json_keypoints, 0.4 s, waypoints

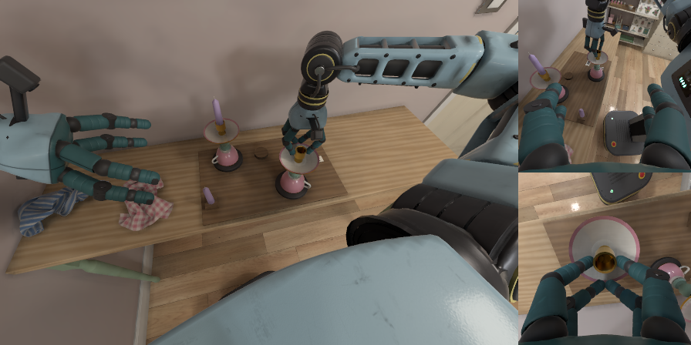R 375 -294 187, 0 1 -100, 40 91 0, 26, tips 19 -21 131, 19 22 132, -19 8 127, -19 -7 127. L 355 38 349, -10 -82 -56, -99 3 13, 112, tips 19 66 131, 19 -66 131, -19 -66 131, -19 66 131. Camera 116 -34 569, 50 -26 -83, -46 -89 0
{"right": {"points": [375.9, -294.4, 306.8, 366.0, -314.9, 186.7, 384.8, -272.4, 186.8], "thumb": [18.6, -21.0, 130.8], "index": [18.6, 21.6, 131.5], "middle": [-18.6, 8.3, 127.0], "ring": [-18.6, -6.8, 126.8]}, "left": {"points": [366.7, 136.7, 415.9, 289.8, 39.7, 357.5, 420.3, 36.2, 340.1], "thumb": [18.6, 66.1, 131.0], "index": [18.6, -66.2, 131.0], "middle": [-18.6, -66.2, 131.0], "ring": [-18.6, 66.2, 131.0]}}

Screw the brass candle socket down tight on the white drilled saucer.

{"right": {"points": [374.7, -276.0, 306.4, 389.6, -303.0, 186.3, 358.9, -249.4, 186.4], "thumb": [18.6, -28.6, 131.4], "index": [18.6, 28.7, 131.2], "middle": [-18.6, 25.8, 130.6], "ring": [-18.6, -26.0, 130.4]}, "left": {"points": [367.1, 137.0, 415.7, 290.3, 39.8, 357.4, 420.8, 36.4, 340.0]}}
